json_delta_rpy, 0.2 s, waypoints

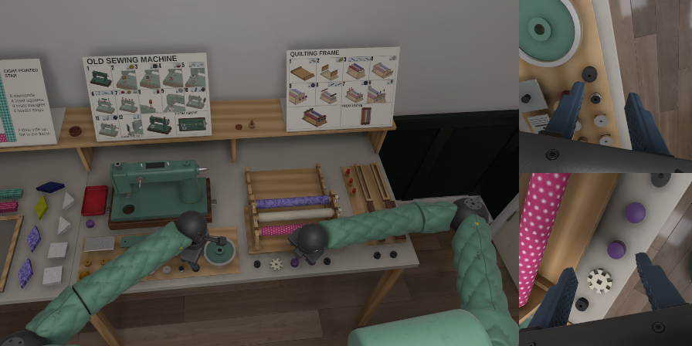R 591 45 118, 31 0 -95, -74 -63 -24, 61. L 581 390 141, 1 -1 -100, -91 41 -1, 43. Base. Camera -58 310 1391, 61 -10 -78, -11 -99 4

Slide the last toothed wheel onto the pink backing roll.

{"right": {"position": {"x": -5.1, "y": 42.4, "z": -22.1}, "rotation": {"roll": -9.6, "pitch": -0.8, "yaw": 1.1}}, "left": {"position": {"x": -2.0, "y": 42.6, "z": 12.6}, "rotation": {"roll": 0.3, "pitch": 0.0, "yaw": 8.8}}, "base": {"forward": -0.1, "left": -0.5, "turn_left": 0.0}}
